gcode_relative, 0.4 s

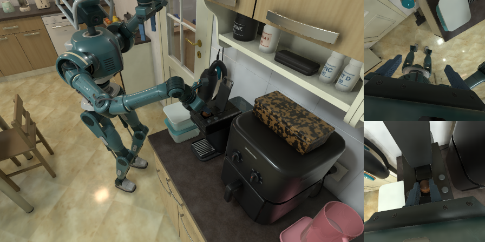R 691 -235 288, 47 48 -74, 71 -70 0, 24. L 352 -4 493, 0 0 -100, 0 -100 0, 110. Camera 803 -930 861, -22 70 -68, 96 29 -1

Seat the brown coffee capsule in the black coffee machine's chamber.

T1 G91 G1 X-0.9 Y0.6 Z-9.9 A0.0 B0.0 C0.0 S0.4
